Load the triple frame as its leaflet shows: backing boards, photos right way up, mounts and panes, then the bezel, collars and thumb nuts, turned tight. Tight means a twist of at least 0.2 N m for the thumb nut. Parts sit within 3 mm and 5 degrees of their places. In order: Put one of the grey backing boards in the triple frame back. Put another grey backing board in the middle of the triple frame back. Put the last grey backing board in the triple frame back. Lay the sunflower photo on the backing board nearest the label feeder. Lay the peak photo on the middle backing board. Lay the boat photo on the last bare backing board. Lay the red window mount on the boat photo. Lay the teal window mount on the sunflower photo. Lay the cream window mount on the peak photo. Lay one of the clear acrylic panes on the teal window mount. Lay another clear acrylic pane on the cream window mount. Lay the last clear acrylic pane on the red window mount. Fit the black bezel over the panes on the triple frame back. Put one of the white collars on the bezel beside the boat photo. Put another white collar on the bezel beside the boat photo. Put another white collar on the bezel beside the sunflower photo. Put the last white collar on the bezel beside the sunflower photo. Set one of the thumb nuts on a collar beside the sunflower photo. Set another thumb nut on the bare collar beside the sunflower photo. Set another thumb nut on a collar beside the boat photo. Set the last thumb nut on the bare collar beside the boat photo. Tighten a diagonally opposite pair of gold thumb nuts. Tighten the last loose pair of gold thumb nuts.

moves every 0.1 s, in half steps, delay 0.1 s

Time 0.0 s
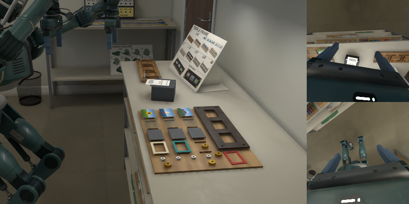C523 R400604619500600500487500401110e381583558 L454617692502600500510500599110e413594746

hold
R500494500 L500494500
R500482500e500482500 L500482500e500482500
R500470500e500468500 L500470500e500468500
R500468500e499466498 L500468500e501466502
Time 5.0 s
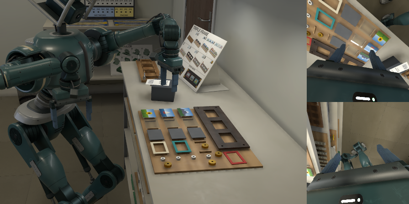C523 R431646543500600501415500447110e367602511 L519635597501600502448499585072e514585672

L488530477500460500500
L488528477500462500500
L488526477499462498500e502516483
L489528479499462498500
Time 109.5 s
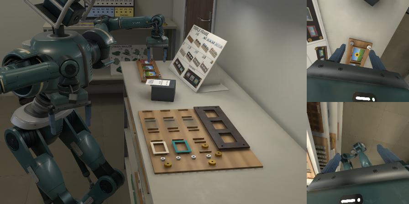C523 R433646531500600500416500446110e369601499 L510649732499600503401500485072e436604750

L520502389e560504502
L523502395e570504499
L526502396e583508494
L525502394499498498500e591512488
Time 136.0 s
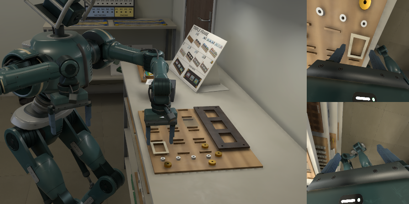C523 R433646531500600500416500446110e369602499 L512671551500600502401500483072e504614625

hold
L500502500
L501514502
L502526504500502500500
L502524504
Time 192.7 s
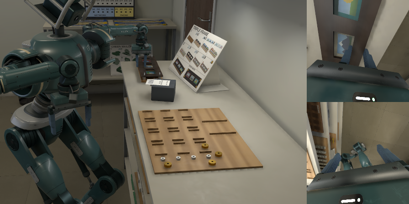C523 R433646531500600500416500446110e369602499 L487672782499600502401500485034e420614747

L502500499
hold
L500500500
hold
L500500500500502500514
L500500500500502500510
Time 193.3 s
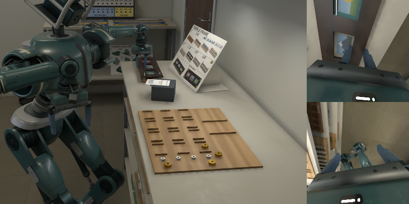C523 R433646531500600500416500446110e369602499 L488672782499600502401500485034e420614747

L500500500500500500500
hold
L500490500
L501472497
L501454497
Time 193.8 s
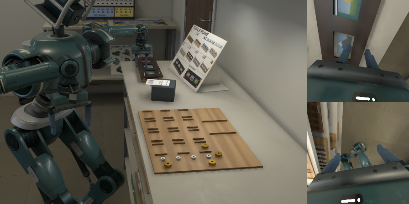C523 R433646531500600500416500446110e369602499 L488672782499600502401500486044e420614747

L502444499e505484502
L503454501
L502478499
hold
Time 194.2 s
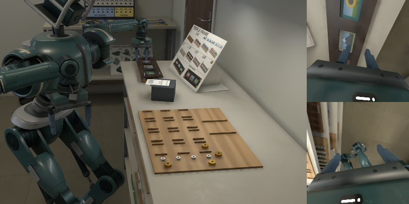C523 R433646531500600500416500446110e369601499 L488661782500600502401500485044e421610747

L500500500
hold
B503497496
B510491487
B518482476
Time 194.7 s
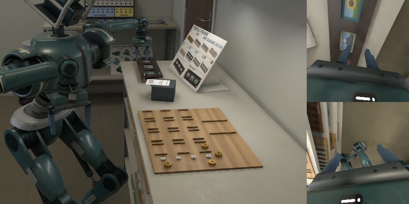C523 R432646530500600500415500447110e368601499 L489661780499600502401500486044e421610747

B523477469
B523477469
B516485479
B507494491
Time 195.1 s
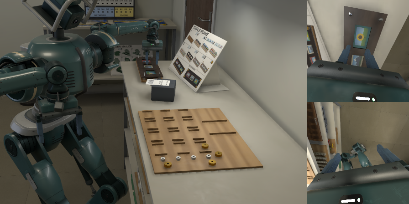C523 R427646515500600500411500454110e361602491 L505661759500600502400500495044e433610733

hold
hold
hold
hold
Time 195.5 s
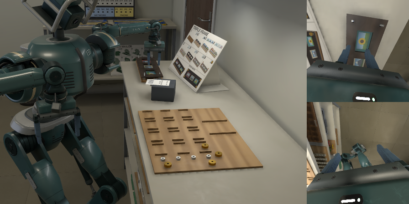C523 R426646515500600500411500455110e359602489 L506661758500600502400500495044e436610731

hold
L501470497
L501442488500500500482
L509440457
L519458422
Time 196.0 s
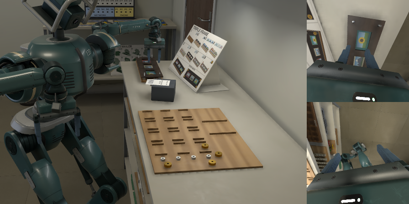C523 R426646515500600500411500455110e359601489 L506655757500600502400500495044e436608731

L528480403e507496501
L528494396e515504503
L527502393e515502503
L523502390e520498503
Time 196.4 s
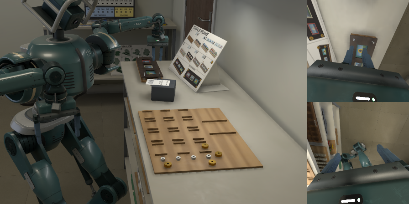C523 R426646515500600500411500455110e359602489 L511649739499600502400500495026e436606730

L523502390e530502505
L526500391
L528500392
L528500392
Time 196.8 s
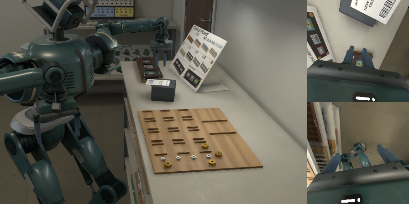C523 R426646515500600500411500455110e359601489 L515650716500600503400500495026e442605731

L529500389
L529498389e580502498
L528498392e589508493
L526500391e596508485
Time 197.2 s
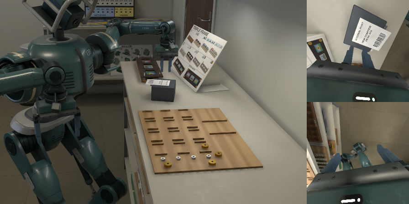C523 R426646515500600500411500455110e359602489 L521649693500600503400500495026e457604731

L523500390e601510478
L522502388
L520500389
L514500390
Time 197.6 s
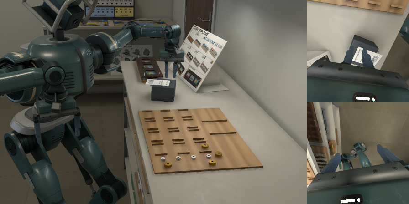C523 R426646515500600500411500455110e359601489 L526649670499600502400500495026e478607726

L510498392
L509496393
L509498389
L507500385
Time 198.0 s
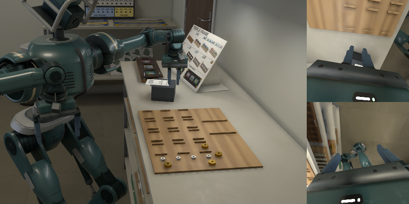C523 R426646515500600500411500455110e359601489 L528649647499600502400500495026e500612714

L502500385e581522402
L500500389e568512402
L500500389e557496404
L502500390e548478404
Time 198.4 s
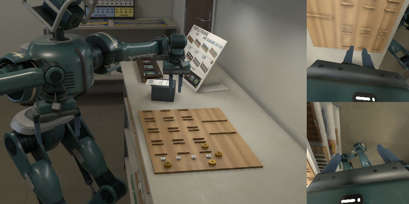C523 R426646515500600500411500455110e359602489 L528649623499600502400499495026e517617693

Re500498500 L502500390e538466405
L499504392e530474403
L499504392e523484399
L502504393e515478401
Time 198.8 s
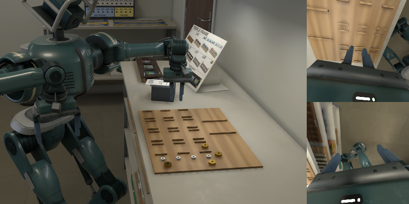C523 R426646515500600500411500455110e360602489 L528649600500600503400500495026e526612672

L502502393e508476400
L500504389
L500502386
L501500388
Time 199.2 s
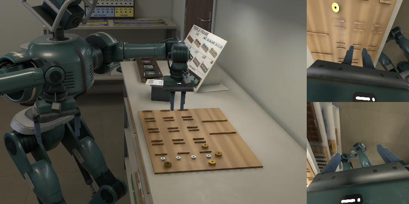C523 R426646515500600500411500455110e359601489 L528650577499600503400500495026e527608650

L500498389
L500502389
L502522393
L503546403
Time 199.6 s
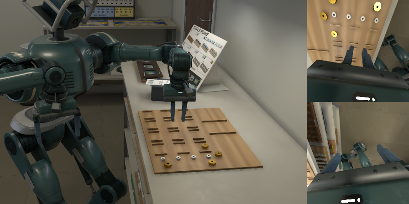C523 R426646515500600500411500455110e359601489 L527650553499600503400499495026e522607627

L502574427
L500590450
L502584474
L503568489
